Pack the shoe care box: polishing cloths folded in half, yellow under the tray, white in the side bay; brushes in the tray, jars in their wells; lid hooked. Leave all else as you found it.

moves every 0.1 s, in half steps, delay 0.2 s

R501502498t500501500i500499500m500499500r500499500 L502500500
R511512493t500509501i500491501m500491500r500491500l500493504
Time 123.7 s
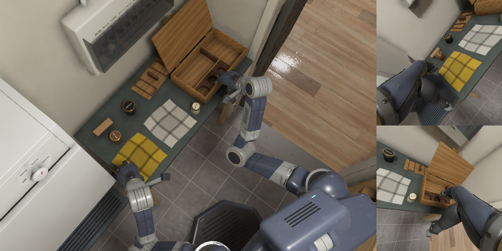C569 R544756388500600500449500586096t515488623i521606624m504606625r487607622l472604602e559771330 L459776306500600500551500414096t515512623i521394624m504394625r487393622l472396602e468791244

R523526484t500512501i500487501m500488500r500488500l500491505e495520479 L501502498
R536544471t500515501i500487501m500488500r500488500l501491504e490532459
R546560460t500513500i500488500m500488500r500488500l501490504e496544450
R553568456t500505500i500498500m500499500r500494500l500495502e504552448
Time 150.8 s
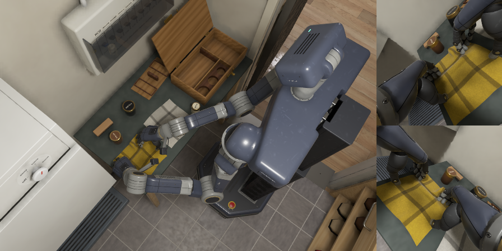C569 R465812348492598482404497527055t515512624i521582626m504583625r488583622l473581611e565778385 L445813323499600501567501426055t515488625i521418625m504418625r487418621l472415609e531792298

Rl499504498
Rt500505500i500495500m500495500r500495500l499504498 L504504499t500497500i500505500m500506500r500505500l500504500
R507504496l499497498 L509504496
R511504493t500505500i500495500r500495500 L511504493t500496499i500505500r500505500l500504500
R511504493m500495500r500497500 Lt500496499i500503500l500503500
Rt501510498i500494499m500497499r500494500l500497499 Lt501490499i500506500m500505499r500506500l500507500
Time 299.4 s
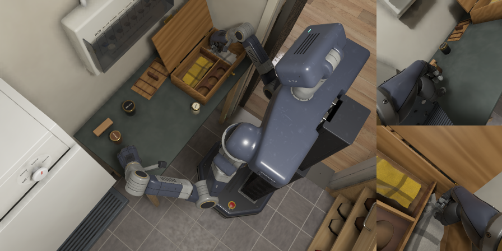C569 R545810478501600499421502562021t515529624i521563626m504567626r487568623l471569610e611796413 L454790329495599513540514410021t515471624i521436626m504436625r488435621l473433609e525788292

Rt500499500i501510498m500502500
Rt500502500i501503499
Rt500504500i500501501m500501500r500499500l500498500
R500502500t500510499i500496502m500499500
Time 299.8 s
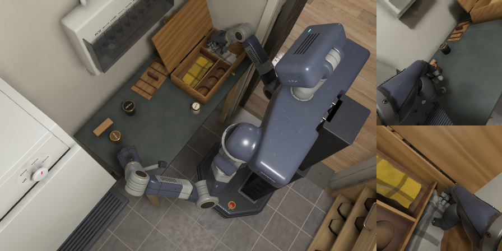C569 R545811478501600499421502562045t515518624i521581623m504575625r488574622l472577609e611796413 L454790329495599513540514410021t515471624i521436626m504436625r488435621l473433609e525788292

R500502502t501516498i499492501m500497500
Rt501519496i499489500m500496500
Rt501511497m500496499r500497500l500498500
R500502500t500503500m500496500r500495500l500496500
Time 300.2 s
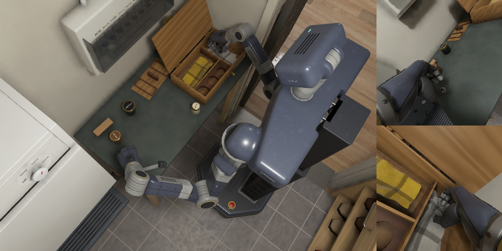C569 R545811478501600499421502562028t516530623i521576625m504573625r488573622l472574609e611796413 L454790329495599513540514410021t515471624i521436626m504436625r488435621l473433609e525788292

Rt499496502r500495500l500495500
Rt499495502i501500500r500496500l500496500
Rt499496501m500499500r500497500l500497500
Rt500497501l500498500
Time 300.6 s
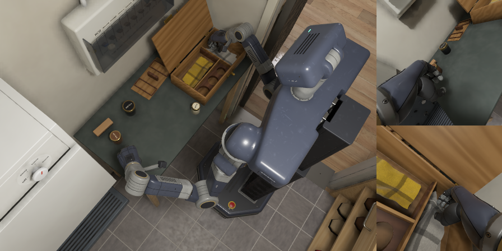C569 R544811478501600499421502562018t516535622i520570625m504568625r488568622l472570609e611796414 L454790329495599513540514410021t515471624i521436626m504436625r488435621l473433609e525788292

Rt500497501i500501500
Rt500497501i500502501
R502494500m500500501r500499500l500499500
R504486499
R503476497500500502500
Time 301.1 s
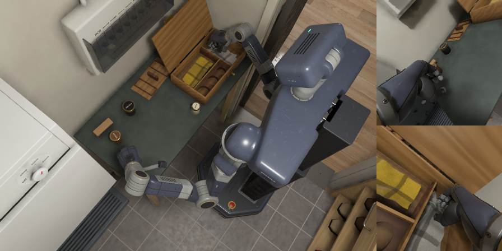C569 R544811478501600499421502562023t515531624i521571625m504568625r488566622l472568609e611796414 L454790329495599513540514410021t515471624i521436626m504436625r488435621l473433609e525788292

R505470497503500503500t500489501i500502500m500507500r500509500l500510500
R505468495506500507500r500509500
R505468495506500509500t500492500m500505500r500508499
R505470495506500509500
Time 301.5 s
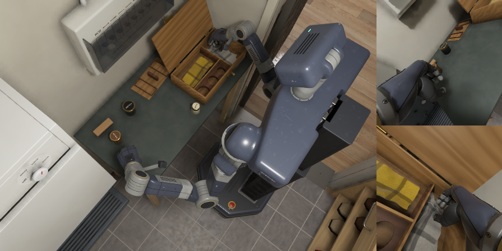C569 R545805477500600501421499562032t515525625i521573626m504572625r488570622l472573609e610796415 L454790329495599513540514410021t515471624i521436626m504436625r488435621l473433609e525788292

R503474495506500509500r500501500
R501480496506500507500
R501486496
R501494498500500502500
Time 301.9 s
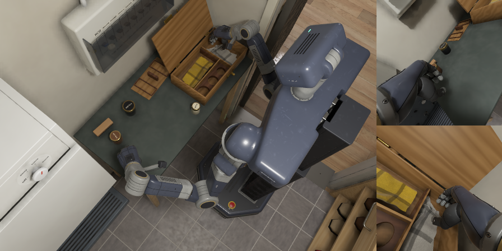C569 R545799477494600505422492561039t515520624i521574626m504574625r488575621l472577609e611796413 L454790329495599513540514410021t515471624i521436626m504436625r488435621l473433609e525788292

hold
hold
R508504498500500498500t500492500i500508500m500508500r500508500l500508500
R513506495497500495500t500483500i500517500m500516500r500515500l501512500
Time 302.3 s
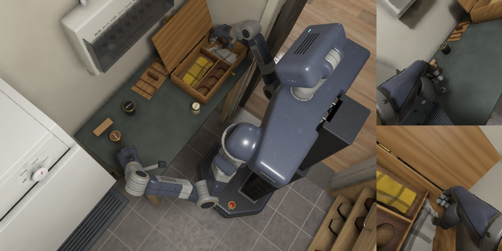C569 R545797476492599506422490561039t515520624i521574626m504574625r488575622l472577609e611796413 L454790329495599513540514410021t515471624i521436626m504436625r488435621l473433609e525788292

R519510491494500493500t500477500i500523500m500522500r500521500l501517497
R520514491494500491500t500476499i500523499m500524500r500524500l500516494
R522520489491500490500i500515498l500512495
R520522489491500490500l499509496
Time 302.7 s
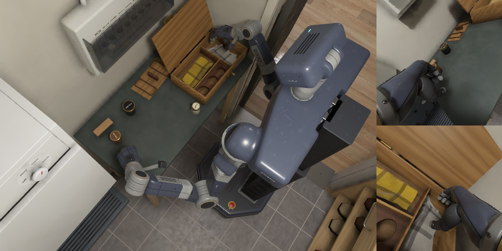C569 R548798475496600503421495562080t515500625i521595626m504594626r488594622l473593608e611796413 L454790329495599513540514410021t515471624i521436626m504436625r488435621l473433609e525788292

R519526491492500492500
R515526492492500494500
R511522493495500495500
R507516496497500497500
